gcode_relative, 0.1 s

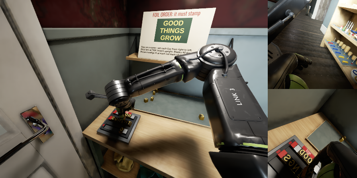R 452 -152 935, 0 0 -100, 84 -54 0, 9, tips 15 29 124, 15 63 126, 7 45 63, -10 42 56, -22 41 51. L -63 381 401, -65 52 -56, 66 75 -7, 96, tips 15 12 123, 21 -106 124, 4 -106 125, -13 -107 122, -28 -104 102. Base. Head -26 31. Camera 102 -39 1299, 77 -38 -51, -44 -90 0

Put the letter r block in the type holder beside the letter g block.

T1 G91 G1 X-5.8 Y10.3 Z-2.3 A-0.1 B0.0 C-3.6 S0.0
T1 M100 (thumb) -0.5 -1.0 0.0
